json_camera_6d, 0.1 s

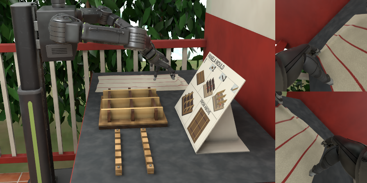R 141 -74 1788, 6 94 34, 99 -10 10, 81, tips 12 -10 103, 18 87 105, 3 89 105, -11 88 102, -23 85 87. L 131 -147 1996, 5 94 35, -100 7 -4, 81, tips 12 10 103, 17 -89 104, 3 -89 105, -11 -90 102, -23 -85 87. Base. Camera 1392, -1 -94 -34
{"right": {"position": [0.141, -0.074, 1.788], "rotation": [-0.128, -0.335, 0.934, 0.990, -0.097, 0.101], "gripper": 0.081, "thumb": [0.012, -0.010, 0.103], "index": [0.018, 0.087, 0.105], "middle": [0.003, 0.089, 0.105], "ring": [-0.011, 0.088, 0.102], "little": [-0.023, 0.085, 0.087]}, "left": {"position": [0.131, -0.147, 1.996], "rotation": [0.063, 0.342, -0.937, -0.997, 0.072, -0.041], "gripper": 0.081, "thumb": [0.012, 0.010, 0.103], "index": [0.017, -0.089, 0.104], "middle": [0.003, -0.089, 0.105], "ring": [-0.011, -0.090, 0.102], "little": [-0.023, -0.085, 0.087]}, "base": [0.000, 0.000, 0.000]}

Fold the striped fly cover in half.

{"right": {"position": [0.086, -0.072, 1.785], "rotation": [-0.129, -0.332, 0.934, 0.991, -0.087, 0.106], "gripper": 0.081, "thumb": [0.012, -0.010, 0.104], "index": [0.018, 0.090, 0.105], "middle": [0.003, 0.090, 0.105], "ring": [-0.011, 0.090, 0.102], "little": [-0.024, 0.088, 0.086]}, "left": {"position": [0.074, -0.144, 1.987], "rotation": [0.062, 0.338, -0.939, -0.997, 0.064, -0.042], "gripper": 0.081, "thumb": [0.012, 0.010, 0.103], "index": [0.017, -0.089, 0.104], "middle": [0.003, -0.089, 0.105], "ring": [-0.011, -0.091, 0.102], "little": [-0.023, -0.088, 0.085]}, "base": [0.000, 0.000, 0.000]}
